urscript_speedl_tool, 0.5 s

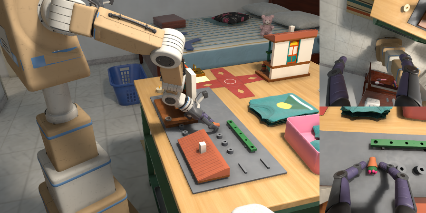R 173 651 1034, 69 71 15, 21 0 -98, 30, tips 0 -24 146, 0 23 147. L -321 348 1512, 0 100 0, 56 0 -83, 126, tips 0 75 146, 0 -74 147. Base. Camera 1457, -3 47 88, 100 7 0

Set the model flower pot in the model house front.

speedl(in_tool([0.000, 0.000, 0.000, 0.00, 0.00, 0.00]), a=5) # right
rq_move(245) # right
set_thumb([0.000, 0.017, 0.002]) # right
set_index([0.000, -0.014, 0.000]) # right
speedl(in_tool([0.000, 0.000, 0.000, 0.00, 0.00, 0.00]), a=5) # left
rq_move(0) # left
set_thumb([0.000, 0.000, 0.000]) # left
set_index([0.000, 0.000, 0.000]) # left
set_base([0.000, 0.000, 0.000])
